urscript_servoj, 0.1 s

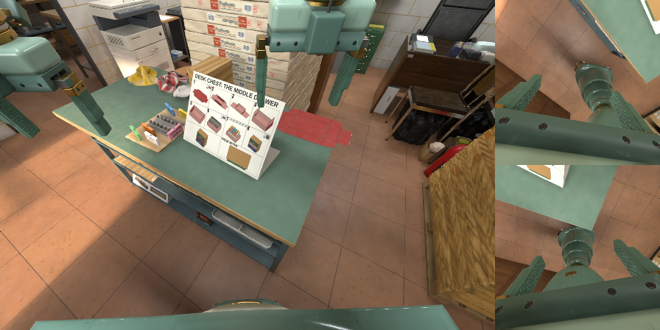R joints 131 27 -97 100 -95 116 -146, 400 -93 433, 0 0 -100, 0 -100 0, 110. L joints 138 61 -108 116 159 -123 96, 377 290 400, 0 0 -100, 0 -100 0, 110. Torso joints 378. Base. Head -2 50. Camera 129 -2 590, 64 -2 -77, -3 -100 0
servoj([2.2858, 0.4724, -1.6919, 1.7461, -1.6659, 2.0204, -2.5531]) # right
rq_move(0) # right
servoj([2.4070, 1.0655, -1.8896, 2.0208, 2.7723, -2.1409, 1.6767]) # left
rq_move(0) # left
set_torso([0.378])
set_base([0.000, 0.000, 0.0000])
set_head([-0.0315, 0.8749])

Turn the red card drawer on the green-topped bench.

servoj([2.2853, 0.4702, -1.6924, 1.7430, -1.6661, 2.0204, -2.5541]) # right
servoj([2.4058, 1.0654, -1.8900, 2.0183, 2.7718, -2.1417, 1.6747]) # left
set_base([-0.009, -0.048, 0.0700])
